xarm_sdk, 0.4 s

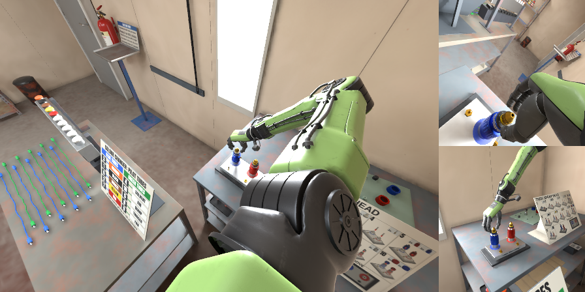R 356 -535 987, 3 -8 -100, 99 15 2, 35, tips 15 21 124, 23 71 125, 6 72 125, -10 40 66. Base. Head -52 50. Camera 97 -61 1644, 40 -51 -77, -79 -61 0
arm.set_servo_cartesian([356.2, -535.5, 987.2, 178.8, 4.6, 98.5])
arm.set_gripper_position(311)
arm.move_thumb(15.1, 21.4, 124.4)
arm.move_index(23.5, 71.3, 125.1)
arm.move_middle(6.1, 71.7, 125.4)
arm.move_ring(-9.9, 40.4, 66.2)
base.move(0.0, 0.0, 0.0)
head.move(-52.1, 50.0)

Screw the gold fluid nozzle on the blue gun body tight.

arm.set_servo_cartesian([354.6, -535.4, 985.9, 178.8, 4.6, 98.5])
arm.set_gripper_position(208)
arm.move_thumb(16.1, 32.4, 122.4)
arm.move_index(23.5, 67.3, 124.1)
arm.move_middle(6.1, 66.7, 123.4)
arm.move_ring(-9.9, 40.4, 64.2)
